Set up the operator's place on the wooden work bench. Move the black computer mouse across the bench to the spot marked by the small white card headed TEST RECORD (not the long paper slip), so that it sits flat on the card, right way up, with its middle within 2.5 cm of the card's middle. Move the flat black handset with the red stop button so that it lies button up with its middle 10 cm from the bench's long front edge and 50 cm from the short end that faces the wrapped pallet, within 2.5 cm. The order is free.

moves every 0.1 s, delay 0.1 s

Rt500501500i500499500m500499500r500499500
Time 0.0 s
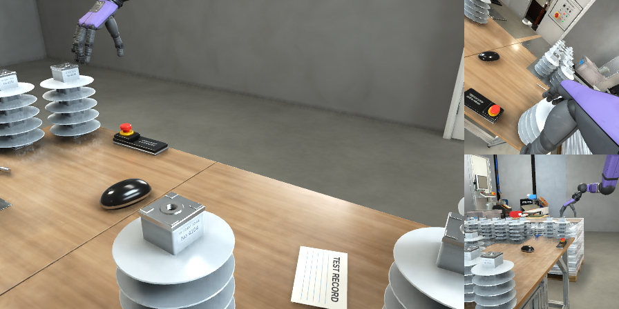C526 R413556516500600500443500418093t515490622i521603619m504605623r487605619l472601598e494507548

R505505495t500502500r500495500l500497502
R514513486t500512502i500495502m500497501
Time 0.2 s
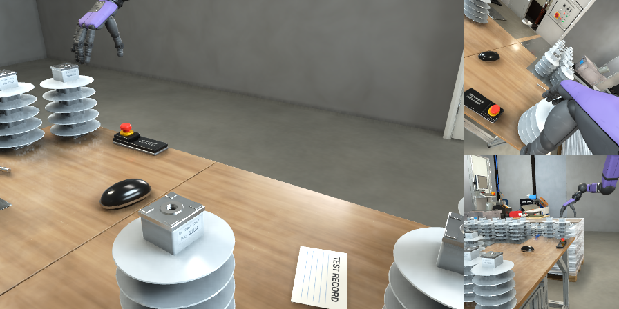C526 R413556516500600500443500418093t515491622i521603619m504604623r487605620l472601598e494507548

R524522477t500504500i500498501m500496500
R530528471t500509501i500497501m500497500
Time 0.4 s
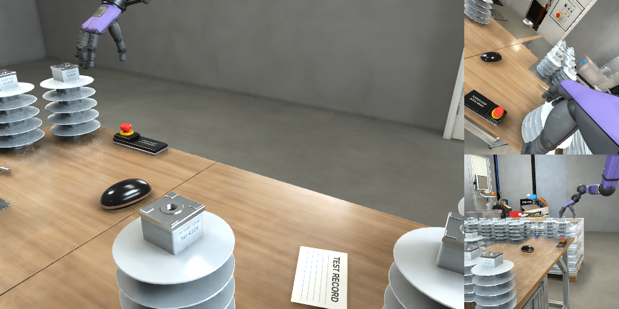C526 R418561510501600500443500418088t515498623i521600620m504602623r487600620l472599600e500511544

R533532468500499500500t501522500i500490502m500493500
R533534468t500502500i500498501m500499500
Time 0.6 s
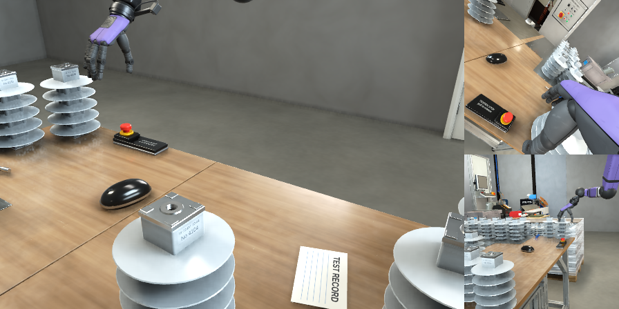C526 R426568503501600500443500418078t515505624i521597621m504599623r487600620l472598600e508516541

R530536471500499501500t500490498i500503499
R527540475
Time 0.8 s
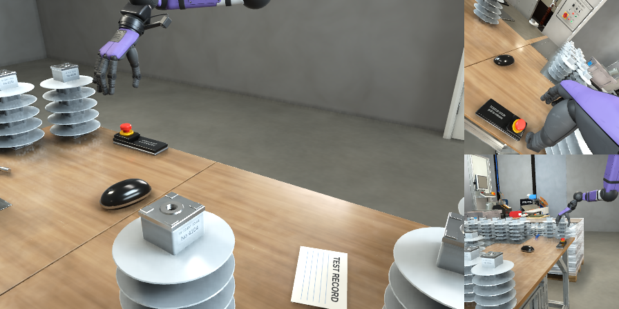C526 R432575497501600500444500417080t515503623i521597621m504599623r487600619l472598600e516519538

R518538483t500492499
R508531492
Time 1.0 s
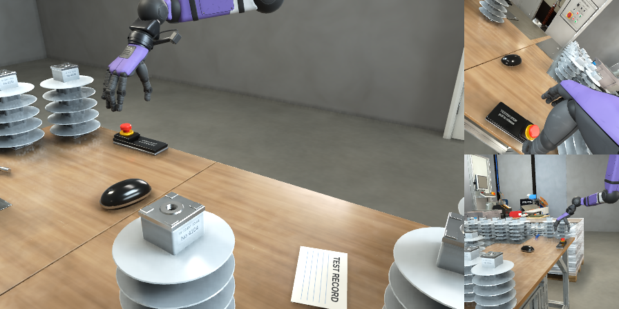C526 R437584493501600500444500417089t515496622i521599620m504599623r487600619l472598600e522520536

R501520498m500501500
R501511500
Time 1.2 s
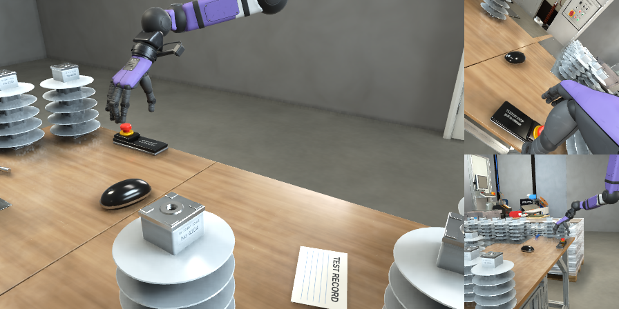C526 R437589492500600500444500417089t515495622i521600620m504600623r487600619l472598600e522520536

hold
hold
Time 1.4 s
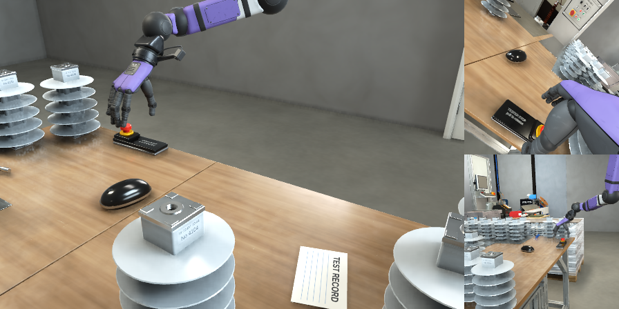C526 R437590492500600500444500417090t515495622i521600620m504600623r487600619l472598600e522520536

R499502500i500499500r500499500
R500513502501499500500t500504500i500496501m500496500r500495500l500496502
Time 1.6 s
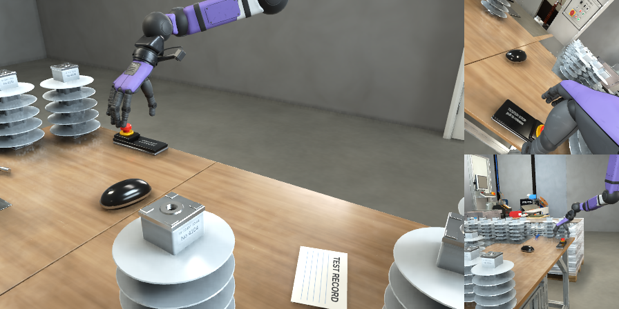C526 R437590492500600500444500417090t515495622i521600620m504600623r487600620l472598600e522520536

R500525503i500497501
R500532502t500504500i500500501m500496500
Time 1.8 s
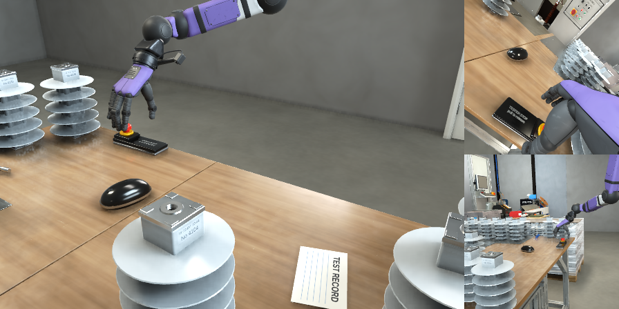C526 R437595493500600500445500417084t515498622i521597621m504597623r488596620l472595602e521520536

R500531501t500503500i500499501m500497500r500499500
R500524501t500503500i500499500m500500499
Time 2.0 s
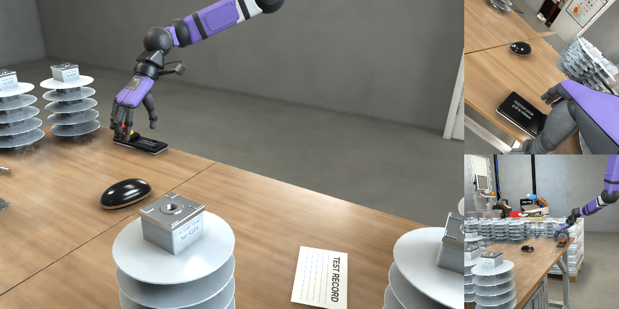C526 R437601493500600500445501417082t515499622i521597621m504596623r488595620l472595602e520520536

R500516501t500512500i500494501m500497500
R500507500t500503500i500498500m500499500
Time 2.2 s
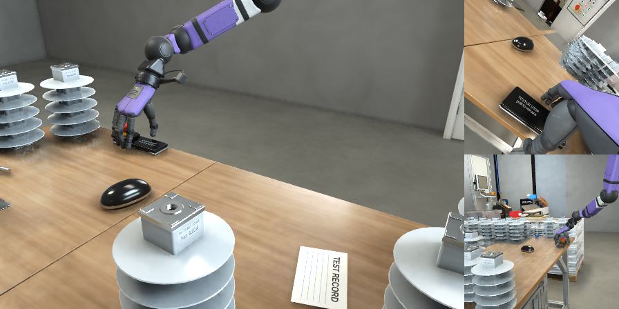C526 R437606493500600500445500417076t515503622i521595622m504595623r488595620l472595602e518519535

Rt500497500
hold
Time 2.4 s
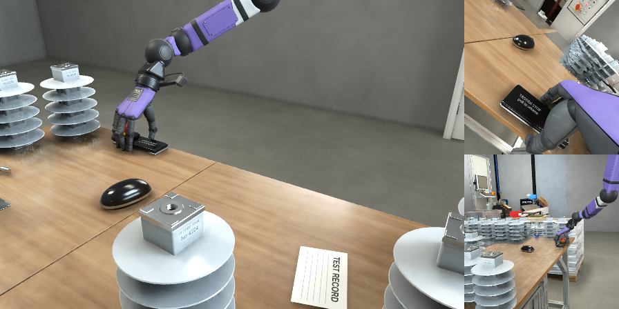C526 R437606493500600500445500417074t515504622i521593622m504594623r488595620l472595602e518519535

Ri500501500
Rt500503500i500487502m500496500r500496500l501497501
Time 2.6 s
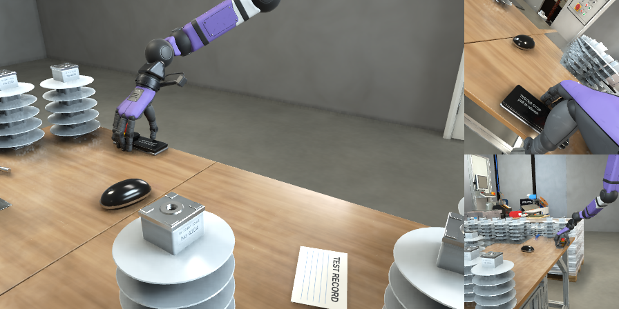C526 R437606493500600500445500417078t515501622i521594621m504594623r488595620l472595602e518519535

Rt500511500i500486502m500488500r500489500l501490504
Rt500511500r500489500
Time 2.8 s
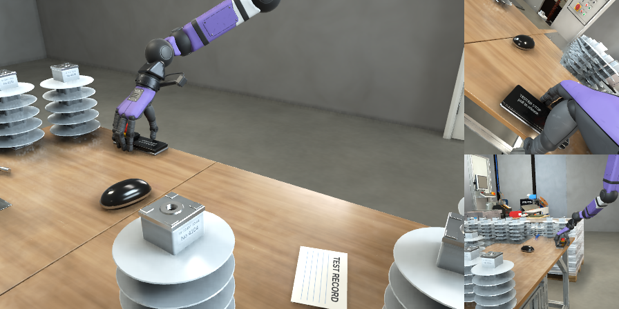C526 R437606493500600500445500417066t515505622i521584623m504589623r488591620l472591604e518519535

Rt500509500i499500500m500488500r500489500l500492503
Rt500506500i500503500m500495500r500490500l500492502
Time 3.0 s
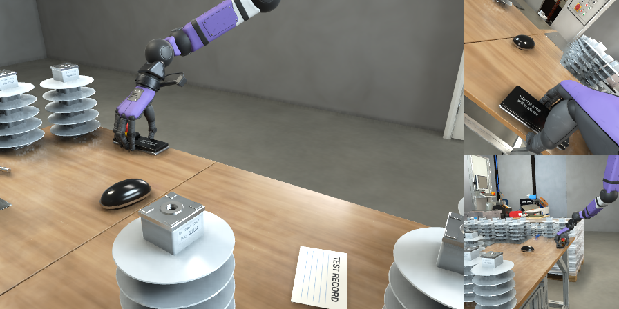C526 R437606493500600500445500417056t515511622i521582623m504583623r488585620l472585605e518519535

Rt500505500m500499500r500495500l500496501
Rt500500499i500499500m500498499r500499500l500497501
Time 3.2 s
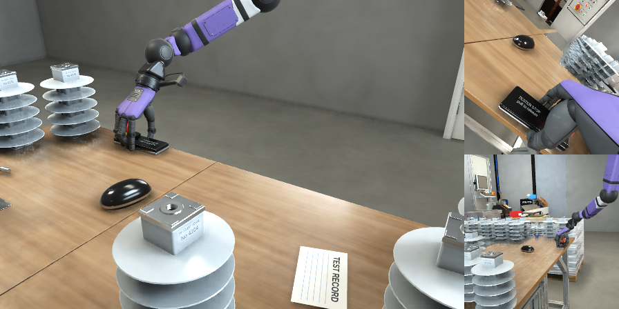C526 R437606493500600500445500417054t515513623i521585623m504580623r488580620l472580607e518519535

Rt501514498i500490500m500493499r500497499
Rt502527493i499483499m500490498r500495499
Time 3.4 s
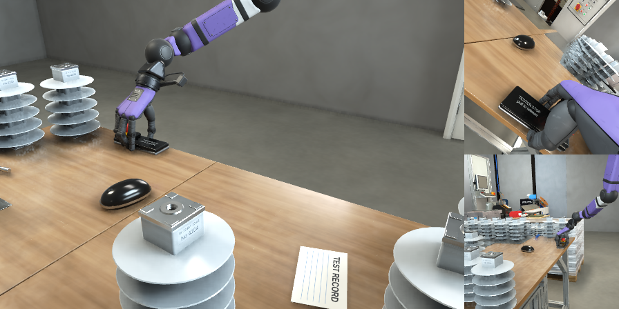C526 R437606493500600500445500417054t515513622i521583623m504580623r487580620l472580607e518519535

Rt502531492i500483499m500489498
Rt502533490i500482497m500485497r500494500l500498500
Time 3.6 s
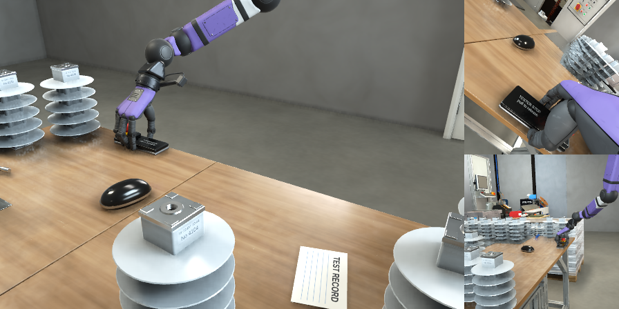C526 R437606493500600500445500417049t516516622i521579623m504579623r487579619l472579607e518519535

Ri500481497l500496501
hold
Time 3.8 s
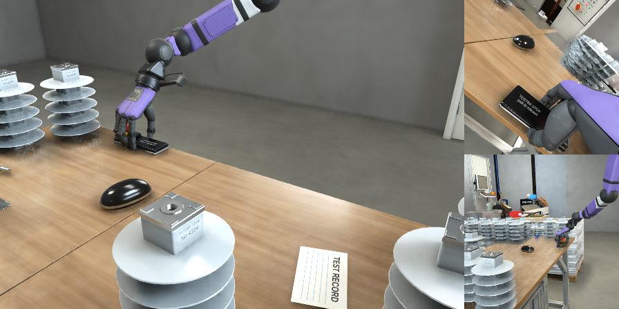C526 R437606493500600500445500417048t516516622i521579623m503579623r487579620l472577607e518519535

Ri499483498m501486497r501494499
Rt501529491i500485498m501487497
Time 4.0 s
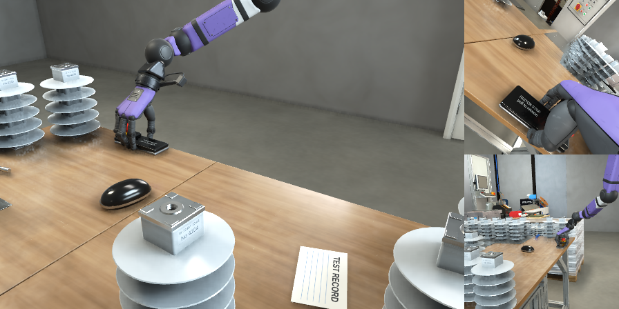C526 R437606493500600500445500417048t516515622i521578623m504578623r487578620l472576608e518519535

Rt500525493i500488499m501489498r501495499
Rt499522495i500489499m500490498r500496500
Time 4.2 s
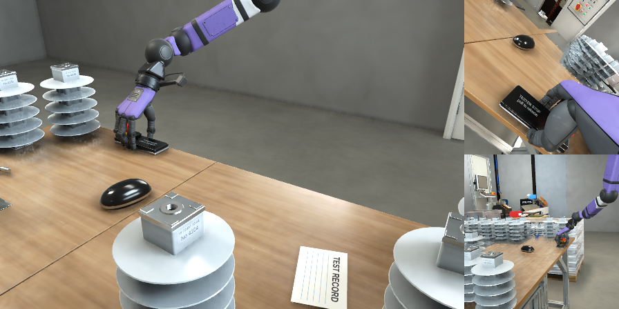C526 R437606493500600501445500417048t516515622i521579623m504578623r488578619l472576608e518519535

Rt498519496i500491499r500497500
R500496500t498517496i500492499m500491498
R500491500
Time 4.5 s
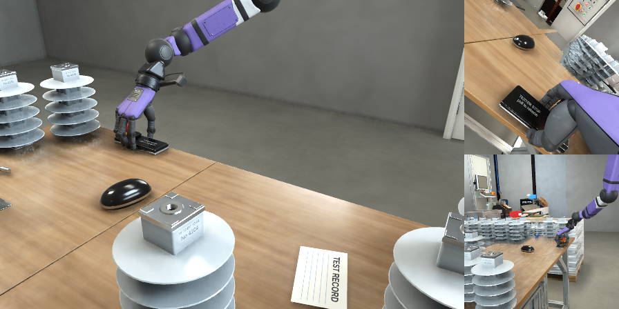C526 R437606493500600501445501417049t516515622i521579623m503578623r487578620l472575608e518519535

R500483500t498517497l500499500
R500476498t498519496i500491500
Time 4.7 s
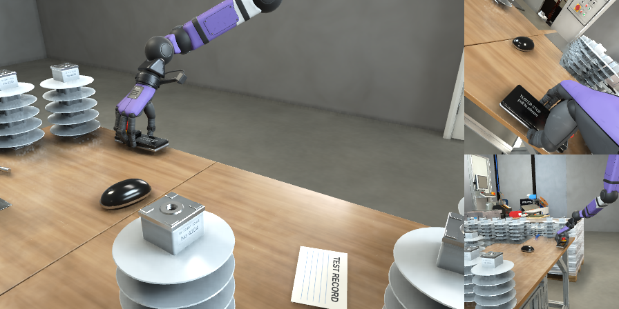C526 R437604493500600500445500417049t516515622i521579623m503578623r487579620l472575608e519519535

R503476495t498521495m501490498l500498500
R505480492t499522495i500490499l500499500
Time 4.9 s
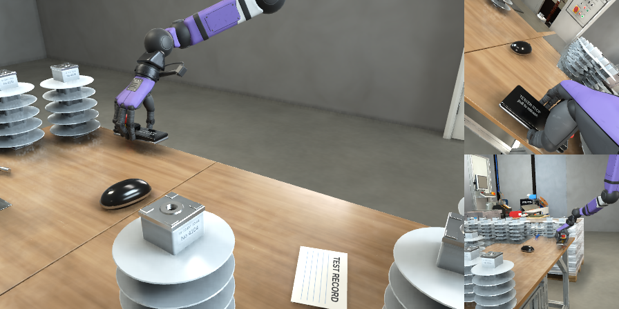C526 R438597492500600500445500417049t515514622i521578623m504578623r487578620l472575608e522520536

R504488493
Ri500491499
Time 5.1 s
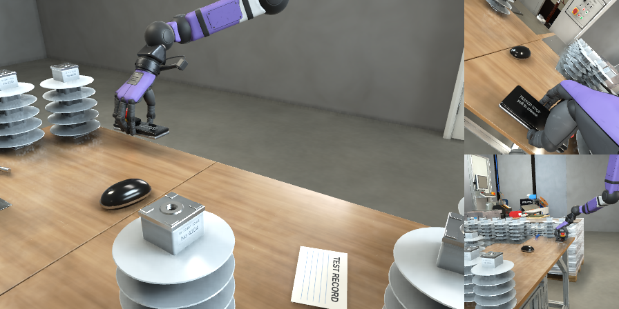C526 R438595491500600500445500417049t515514622i521578623m504578623r487578620l472575608e523521536

hold
hold
hold
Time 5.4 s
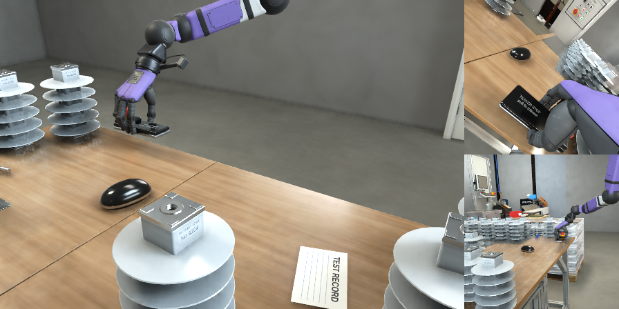C526 R439594490500600500445500417049t515514622i521578623m504578623r487578620l472575608e523521535

R508499487
R517499473
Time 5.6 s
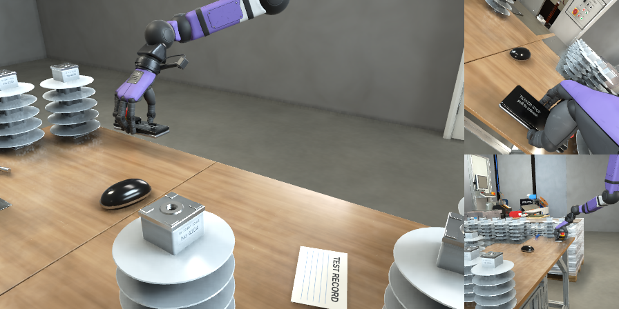C526 R439594490500600500445500417049t515514622i521578623m504578623r487578620l472575608e523521535

R526500460
R529500455
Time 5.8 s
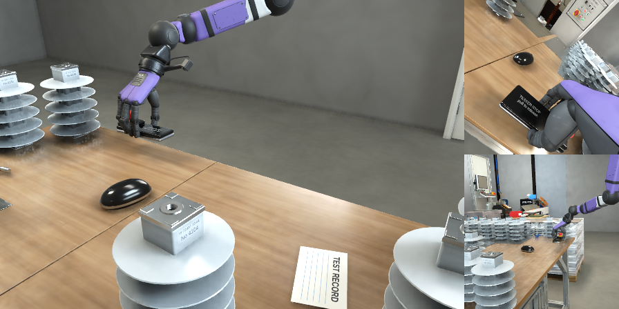C526 R443594483500600501445501417049t515514622i521578623m504578623r487578620l472575608e526521534

R532502451
R531506452
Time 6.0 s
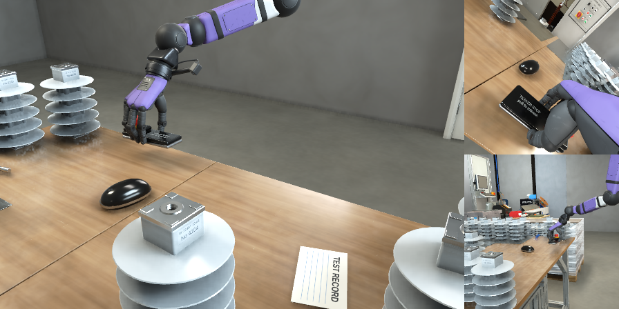C526 R451595470500600501445501417049t515514622i521578623m504578623r487578620l472575608e532522532

R525516462
R517525474
